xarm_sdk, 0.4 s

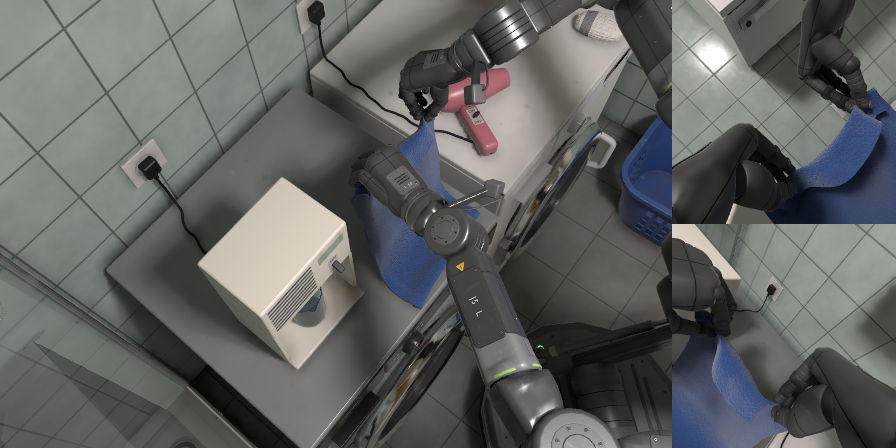R 417 -394 1138, 5 5 -100, 92 -38 2, 1, tips 13 34 125, 17 50 125, 4 49 125, -12 47 122, -28 49 109. L 507 -293 1133, 36 -48 -80, -38 71 -59, 2, tips 14 -34 125, 22 -52 126, 3 -51 128, -13 -49 123, -28 -49 109. Camera 535 229 2001, 4 -45 -89, -99 8 -9
right.set_servo_cartesian([417.0, -393.5, 1138.2, 178.6, -3.6, 67.5])
right.set_gripper_position(9)
right.move_thumb(13.4, 33.7, 124.8)
right.move_index(17.0, 50.3, 125.3)
right.move_middle(3.6, 49.1, 124.5)
right.move_ring(-12.5, 47.4, 122.0)
right.move_little(-28.0, 49.1, 109.2)
left.set_servo_cartesian([506.9, -292.9, 1133.3, -143.5, 4.4, -148.9])
left.set_gripper_position(21)
left.move_thumb(13.7, -34.3, 125.3)
left.move_index(21.7, -52.3, 126.2)
left.move_middle(3.3, -51.2, 127.7)
left.move_ring(-12.9, -49.3, 123.0)
left.move_little(-28.0, -48.9, 109.2)

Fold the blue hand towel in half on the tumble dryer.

right.set_servo_cartesian([466.5, -438.8, 1063.0, 178.2, -4.1, 67.5])
right.set_gripper_position(0)
right.move_thumb(17.4, 56.5, 116.5)
right.move_index(19.8, 35.6, 119.1)
right.move_middle(4.2, 44.9, 122.3)
right.move_little(-27.8, 49.9, 109.2)
left.set_servo_cartesian([553.9, -336.0, 1064.3, -136.4, 4.0, -146.5])
left.set_gripper_position(0)
left.move_thumb(17.0, -60.0, 115.7)
left.move_index(19.5, -37.4, 119.7)
left.move_middle(4.7, -41.9, 122.6)
left.move_ring(-12.4, -47.5, 122.0)
left.move_little(-27.9, -49.6, 109.2)
